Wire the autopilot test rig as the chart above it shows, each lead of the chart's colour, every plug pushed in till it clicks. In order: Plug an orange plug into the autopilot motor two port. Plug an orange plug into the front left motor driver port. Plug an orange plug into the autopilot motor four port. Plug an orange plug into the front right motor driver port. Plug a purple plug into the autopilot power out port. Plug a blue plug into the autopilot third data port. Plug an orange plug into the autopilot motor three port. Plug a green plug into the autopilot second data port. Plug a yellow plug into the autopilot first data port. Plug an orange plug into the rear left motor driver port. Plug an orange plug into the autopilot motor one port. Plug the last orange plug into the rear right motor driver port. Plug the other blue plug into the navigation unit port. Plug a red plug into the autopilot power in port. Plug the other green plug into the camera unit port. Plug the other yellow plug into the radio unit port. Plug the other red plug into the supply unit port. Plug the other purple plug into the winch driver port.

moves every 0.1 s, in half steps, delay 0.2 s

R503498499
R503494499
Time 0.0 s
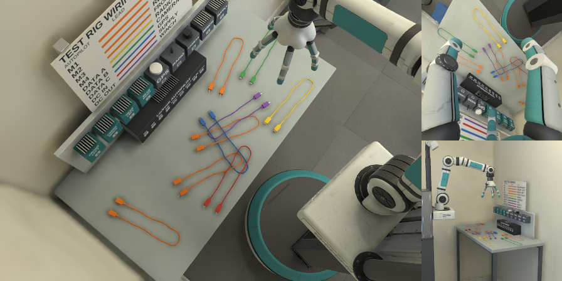C573 R557711379500600500425500433158t500410647i585472647m553573647r447573647l415472647e618629300

R503484499e500486500
R504470500e500468500
R504458500e500458500
R503450499e501458498
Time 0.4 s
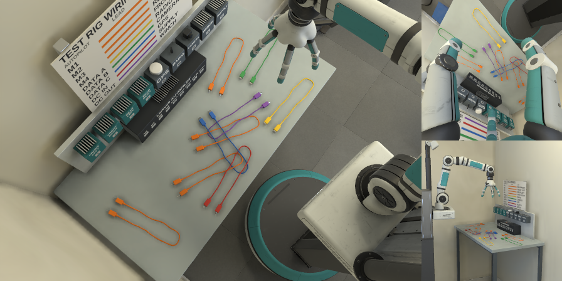C573 R557707379500600500425500433158t500410647i585472647m553573647r447573647l415472647e618625300

R503450499e501460498
R503456499e501460498
R503456499e500460500
R503456499e500460500
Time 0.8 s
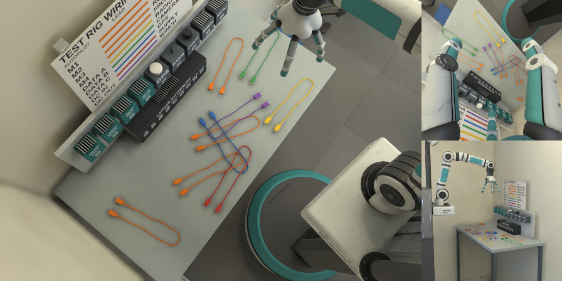C573 R557697379500600500425500433158t500410647i585472647m553573647r447573647l415472647e618616299

R504460500e500460500
R504460500e500460500
R503460499e500460500
R503460499e500460500
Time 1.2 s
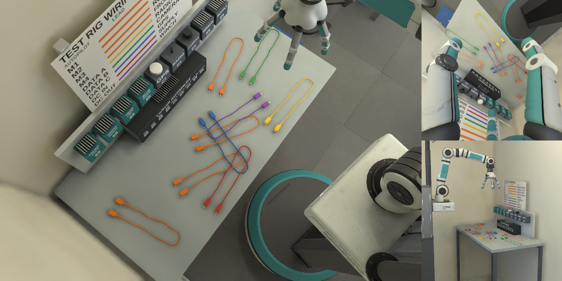C573 R557688379500600500425500433158t500410647i585472647m553573647r447573647l415472647e618607299

R503462499e500460500
R504470500e499460502
R504484500e499474502
hold
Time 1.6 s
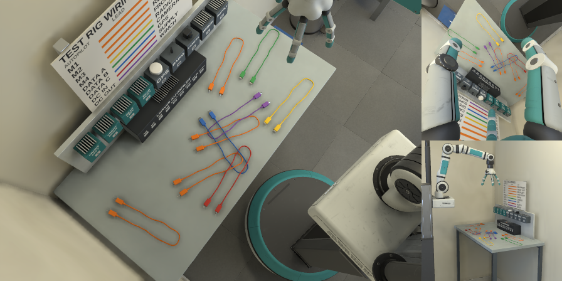C573 R557680379500600500425500433158t500410647i585472647m553573647r447573647l415472647e618598299

R503498499
hold
hold
hold
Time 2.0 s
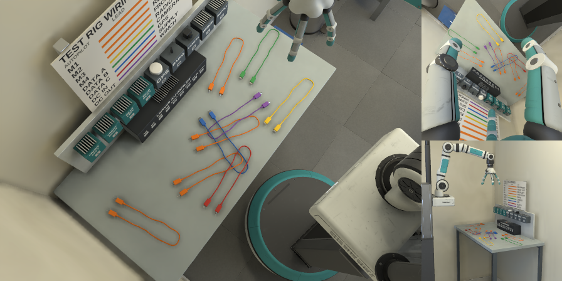C573 R557680379500600500425500433158t500410647i585472647m553573647r447573647l415472647e618597300

B503502503
B512508510
B523516520
B532523528
B538528533
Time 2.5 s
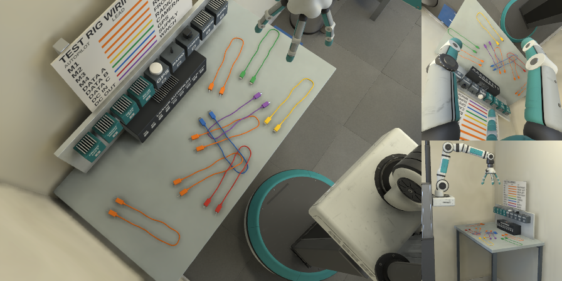C573 R553679378500600500427500432158t500410647i585472647m553573647r447573647l415472647e611597300

B541529536
B539528535
B534524530
B526518523
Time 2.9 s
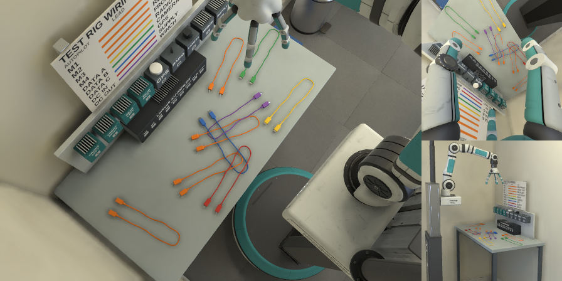C573 R520680373500600500434500425158t500410647i585472647m553573647r447573647l415472647e588597302

B515511514
hold
hold
hold
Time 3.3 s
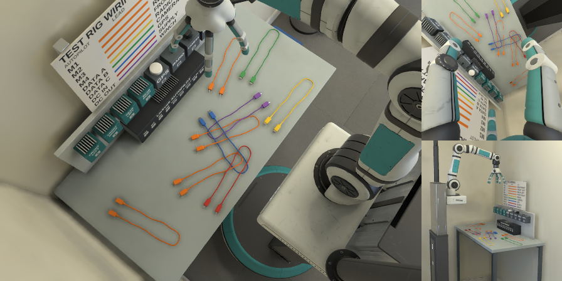C573 R503680368501600500439500421158t500410647i585472647m553573647r447573647l415472647e578597301

hold
hold
hold
hold
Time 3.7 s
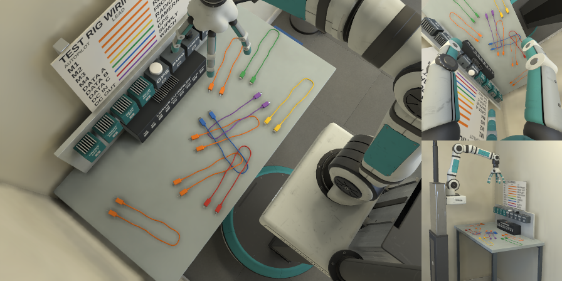C573 R504680369500600500439500421158t500410647i585472647m553573647r447573647l415472647e578597302

hold
R500506496499506502500
R494514490497514505500t500502500i498501500m499499500r501499500l502501500
R487522482496520509500t500505500i495502500m497496500r503496500l505502500
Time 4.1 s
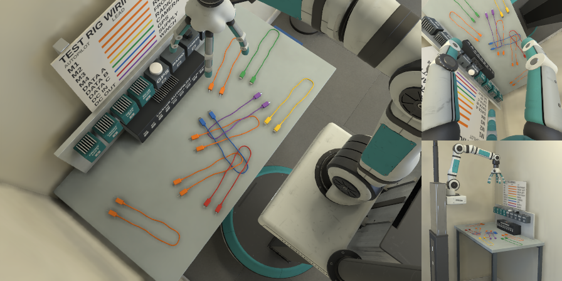C573 R504680369500600500438500421158t500410647i585472647m553573647r447573647l415472647e578597302

R482530478495526511500t500508500i492503500m495493500r505493500l508503500
R477540470492536512500t500510500i491503500m494492500r506492500l509503500
R471546465489542513500t500510500i490503500m494491500r506491500l510503500
R468550461489546513500t500508500i490503500m494491500r506491500l510503500
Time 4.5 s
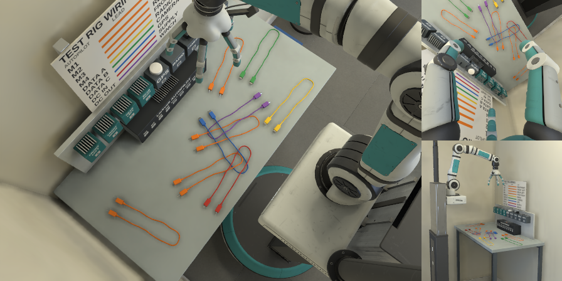C573 R500686364493600497425493434150t500417647i579475647m549567647r451567647l421475647e577597301

R467554459488548514500t500506500i490503500m494491500r506491500l510503500
R467554459488548514500t500505500i490503500m494491500r506491500l510503500
R465554458487550512500t500506500i490503500m493491500r507491500l510503500
R463556454486550511500t500507500i490503500m493491500r507491500l510503500
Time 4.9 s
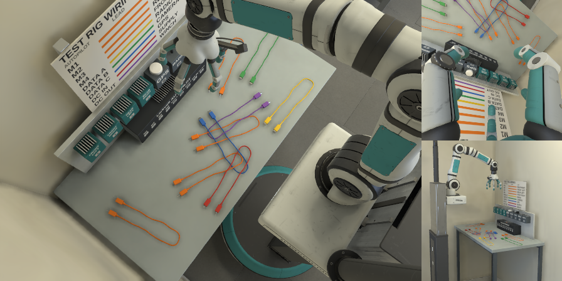C573 R491698355482598493408480465127t500427647i567478647m542557647r458557647l433478647e576598301

R461558453488550510500t500508500i489504500m493491500r507491500l511503500
R457560452488550510500t500508500i489504500m493491500r507491500l511504500
R454564448488550510500t500508500i489504500m493491500r507491500l511504500
R452568444488550510500t500509500i489503500m493490500r507490500l511504500
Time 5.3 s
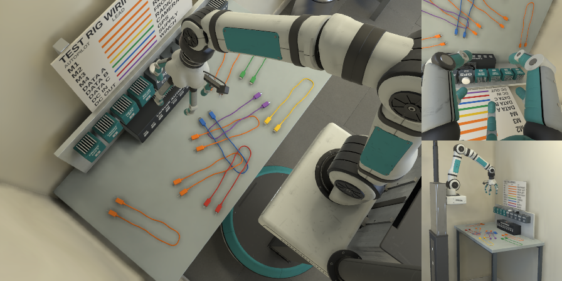C573 R481711345472596493404472505104t500435647i555482647m534546647r466546647l445482647e571599302

R449572441488550510500t500509500i489503500m493490500r507490500l511504500
R450576439490552511500t500509500i489504500m493490500r507490500l511504500
R450580439492552512500t500510500i488504500m493490500r507490500l512504500
R453582438491550513500t500511500i494502500m496495500r504495500l506502500
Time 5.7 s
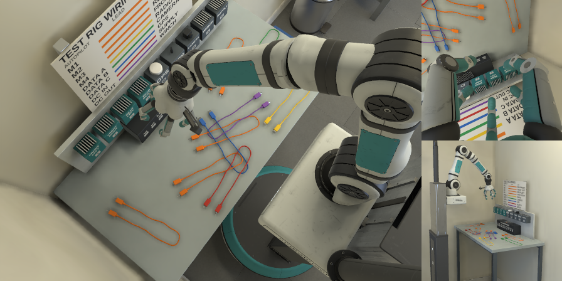C573 R470727333464593497416469543079t500446647i543486647m526536647r474536647l457486647e561602303

R454584439492548516500t500511500i494502500m497496500r503496500l506502500
R456584440491548518500t500511499
R457584438487550521500t500503499i494502498m497495498r503495498l506502498
R458578441485548521500t500510497i484505494m491487494r509487494l516505494
